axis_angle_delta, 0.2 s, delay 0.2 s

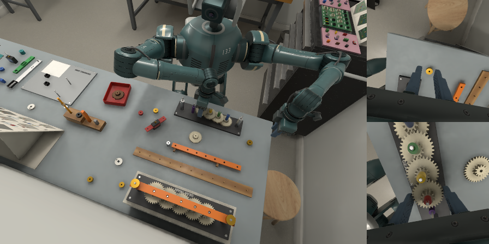R 299 -25 63, 0 0 -100, 95 -31 0, 62. L 441 263 134, 0 0 -100, 95 -31 0, 26. Base. Camera 795 -144 785, -50 4 -86, -2 100 5

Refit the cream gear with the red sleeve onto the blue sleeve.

right position: 0.0 0.0 0.0; rotation: -0.07 -0.97 0.23 0.1; gripper: 7.7
left rotation: 0.07 0.99 0.16 0.1
base: 0.0 0.0 0.0
